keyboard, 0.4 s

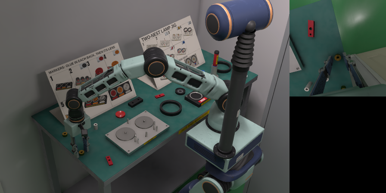R -272 1153 1144, 0 100 -1, -72 0 -70, 40. Base. Camera 2055, 0 60 80, 100 -1 0

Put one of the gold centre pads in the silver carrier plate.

> x28
